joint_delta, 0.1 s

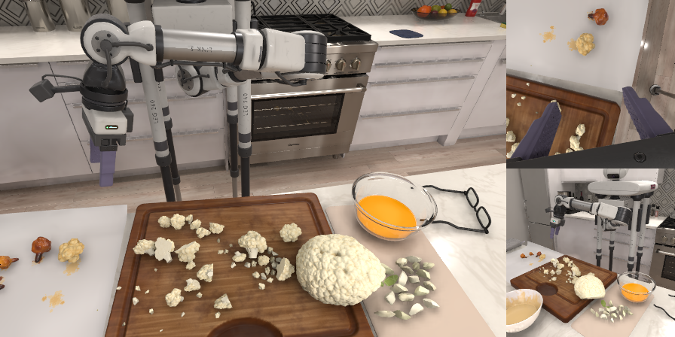R joints -42 109 69 119 68 82 -13, 618 -206 1100, 12 -28 -95, -93 -36 -1, 72. Torso joints 636. Camera 1104 -33 1451, -76 18 -62, 21 98 2

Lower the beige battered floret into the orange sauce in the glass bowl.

R538482558497571427450500
